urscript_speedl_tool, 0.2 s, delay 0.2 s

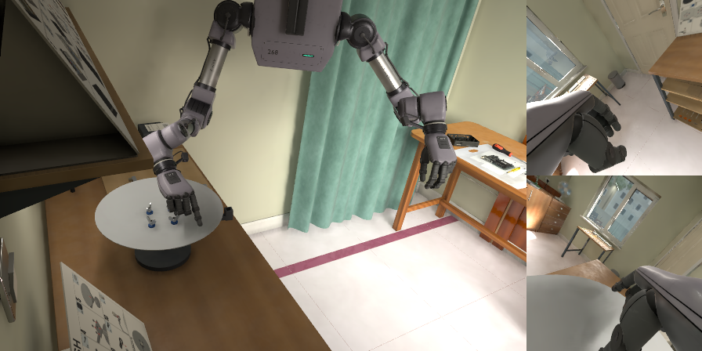R -153 676 897, 18 96 -23, 58 -29 -76, 72, tips 13 -15 122, 25 100 126, 5 44 74, -11 40 66, -27 38 59. L 528 551 989, 0 100 0, -15 0 99, 23, tips 15 -28 124, 22 -66 125, 5 -65 125, -11 -40 66, -27 -38 60. Base. Camera 857, 4 50 86, 100 -9 0

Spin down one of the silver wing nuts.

speedl(in_tool([-0.084, -0.006, -0.004, 0.00, 0.00, 0.00]), a=5) # right
rq_move(74) # right
set_thumb([0.001, 0.007, 0.005]) # right
set_index([0.000, 0.000, 0.000]) # right
set_middle([0.000, 0.000, 0.000]) # right
set_ring([0.000, 0.000, 0.000]) # right
set_little([0.000, 0.000, 0.000]) # right
speedl(in_tool([0.000, 0.000, 0.000, 0.00, 0.00, 0.00]), a=5) # left
rq_move(194) # left
set_thumb([0.000, 0.000, 0.000]) # left
set_index([0.000, 0.000, 0.000]) # left
set_middle([0.000, 0.000, 0.000]) # left
set_ring([0.000, 0.000, 0.000]) # left
set_little([0.000, 0.000, 0.000]) # left
set_base([0.000, 0.000, 0.00])
